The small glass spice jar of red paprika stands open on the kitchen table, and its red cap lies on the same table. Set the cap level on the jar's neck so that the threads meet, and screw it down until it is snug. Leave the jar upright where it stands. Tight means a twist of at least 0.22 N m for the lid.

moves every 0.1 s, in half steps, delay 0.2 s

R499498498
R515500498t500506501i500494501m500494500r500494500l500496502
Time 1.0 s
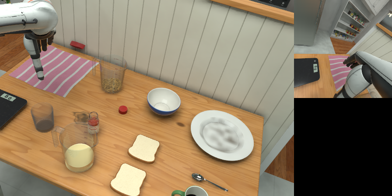C543 R419659457500600501462499592136t521485675i530648677m506649678r482650673l460647646e388577341

R538502498500498500500t500511501i500489501m500488500r500488500l500492504
R566508500t500511501i500488501m500488500r500488500
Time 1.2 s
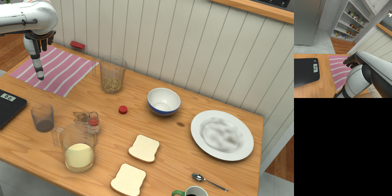C543 R419659457500600501462499592136t521485675i530648677m506649678r482649673l460647646e388577341

R587514501500498500500t500512500i500489500m500488500r500488500
R602516499500496500500t500512500i500489500m500488500r500488500l501497502
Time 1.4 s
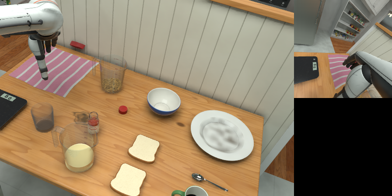C543 R424660457500600501461499592125t522493677i530639678m506640678r482640673l460641649e390577342

R608516497500496500500t500512500i500490500m500488500r500488500l501496502
R611516498500496500500t500512500i500489500m500488500r500488500
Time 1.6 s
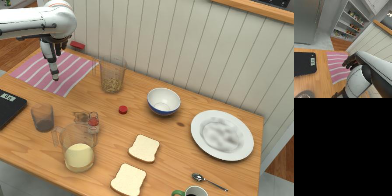C543 R431661457500600501460499592115t521498677i530634678m506635678r482635673l460639650e394579346

R608516497t500511500i500489500m500488500r500488500l500494503
R607516498499496498500t500510500i500489500m500488500r500488500l500492503
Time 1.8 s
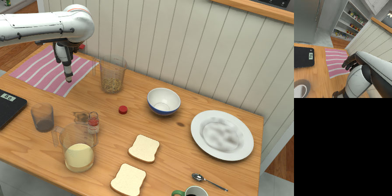C543 R446663457499600501458499591095t522508677i530625678m506625678r482625673l461636651e400582350

R607516498t500509500i500489500m500488500r500488500l500491503
R607520498501496497500t500509500i500489500m500495500r500495500l500490501
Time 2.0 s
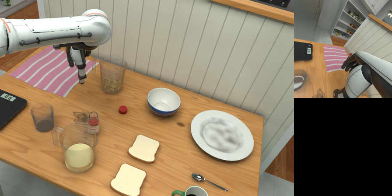C543 R458665457499600501457499590080t522515677i530617678m506617678r482617673l461633653e407586354

R602526499t500508500i500495500m500495500r500495500l499492500
R599534501501498497500t500501500i500498500m500498500l499491499
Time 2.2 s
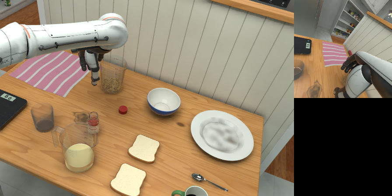C543 R470667457499600501456499590067t521521677i530610678m506609678r482609673l462623656e415591359

R597542502500496500500t500509499i500493499m500494499l500490499
R586546504t500502500i500499500m500498500l500500499
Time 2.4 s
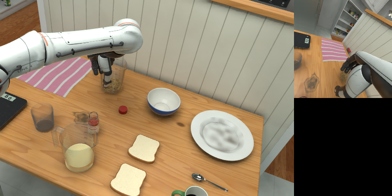C543 R481670457499600501455499589060t521526677i530606678m506607678r482608673l461617656e422597362

R575546504501498497500t500508499i500495499m500498500l500498500
R553534503501498497500t500498500i500503500m500501500l500497500
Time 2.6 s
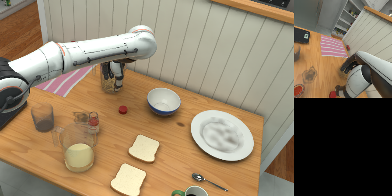C543 R492675457498600501453499588053t521529676i530603678m506604677r482606673l461611655e431606366

R538524500m500501500
R519512500l500498500
